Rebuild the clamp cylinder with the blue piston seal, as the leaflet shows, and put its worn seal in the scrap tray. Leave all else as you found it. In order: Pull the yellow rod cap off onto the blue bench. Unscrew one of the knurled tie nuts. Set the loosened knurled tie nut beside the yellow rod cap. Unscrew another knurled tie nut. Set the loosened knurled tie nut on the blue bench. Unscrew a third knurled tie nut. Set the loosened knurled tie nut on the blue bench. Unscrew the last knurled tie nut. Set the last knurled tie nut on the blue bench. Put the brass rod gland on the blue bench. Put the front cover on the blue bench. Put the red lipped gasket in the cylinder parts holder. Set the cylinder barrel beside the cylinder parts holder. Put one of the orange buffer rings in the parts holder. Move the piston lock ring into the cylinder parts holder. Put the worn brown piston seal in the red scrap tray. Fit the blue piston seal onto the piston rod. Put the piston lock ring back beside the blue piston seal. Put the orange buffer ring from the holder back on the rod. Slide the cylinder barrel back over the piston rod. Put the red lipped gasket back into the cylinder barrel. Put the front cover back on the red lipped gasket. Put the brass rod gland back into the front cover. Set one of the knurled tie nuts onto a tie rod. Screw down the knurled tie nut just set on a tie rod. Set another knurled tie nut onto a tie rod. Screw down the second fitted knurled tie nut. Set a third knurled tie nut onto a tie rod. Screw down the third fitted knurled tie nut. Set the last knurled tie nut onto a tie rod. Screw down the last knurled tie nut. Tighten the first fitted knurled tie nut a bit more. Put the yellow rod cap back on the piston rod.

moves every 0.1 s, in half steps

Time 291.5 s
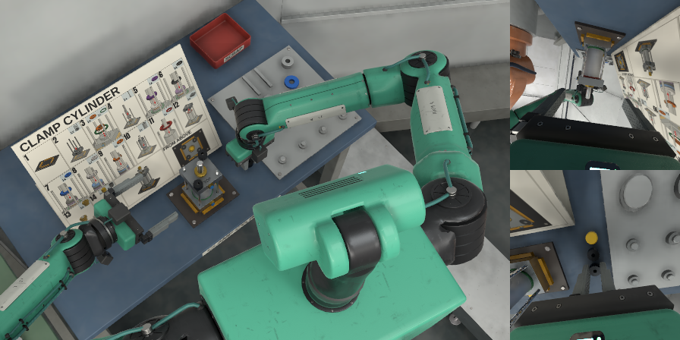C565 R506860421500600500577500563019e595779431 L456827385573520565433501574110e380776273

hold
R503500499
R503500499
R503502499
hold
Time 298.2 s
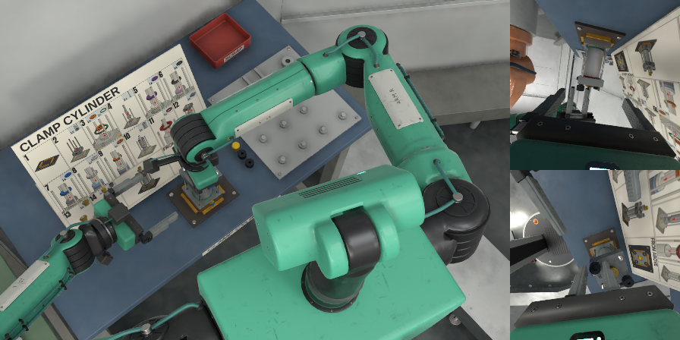C565 R477827391499600500451500587029e560764434 L456827385573520565433501574110e380776273

R503500499500500500503
R504500499500500500484
hold
hold
hold
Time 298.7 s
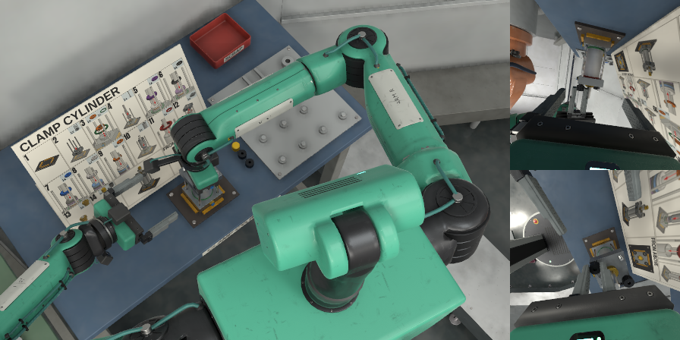C565 R477827391499600500451500587020e560764434 L456827385573520565433501574110e380776273

R503500499499494502500
R503498499501468503492
R503498499502438501500
R501498498500412500500
R503498499500394500500
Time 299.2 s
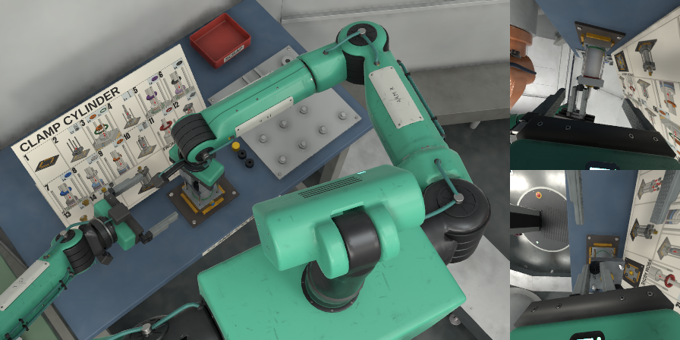C565 R477827391499600499415499553019e560761434 L456827385573520565433501574110e380776273

R503498499502388501500e492470504
R503498499502386501500
R503498499502384501500
R503498499502386501500
R503500499502390501500
